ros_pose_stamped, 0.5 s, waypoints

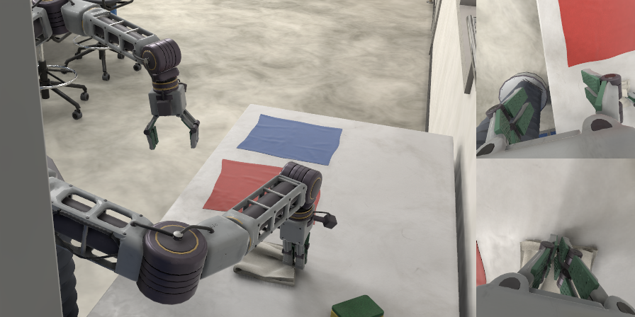R 667 -322 31, 15 13 -98, -77 -61 -20, 7. L 521 52 190, 12 -8 -99, 81 -56 15, 95. Camera -47 -1269 889, 44 77 -46, 88 -47 5
right_pose: {position: {x: 0.6671, y: -0.3221, z: 0.0315}, orientation: {x: -0.897, y: 0.432, z: -0.037, w: 0.091}}
right_gripper: {position: 0.0070}
left_pose: {position: {x: 0.5207, y: 0.0522, z: 0.1903}, orientation: {x: 0.884, y: 0.462, z: 0.033, w: 0.065}}
left_gripper: {position: 0.0951}

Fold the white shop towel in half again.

right_pose: {position: {x: 0.6793, y: -0.3064, z: 0.0313}, orientation: {x: -0.897, y: 0.432, z: -0.041, w: 0.089}}
right_gripper: {position: 0.0073}
left_pose: {position: {x: 0.5210, y: 0.0525, z: 0.1901}, orientation: {x: 0.884, y: 0.462, z: 0.032, w: 0.065}}
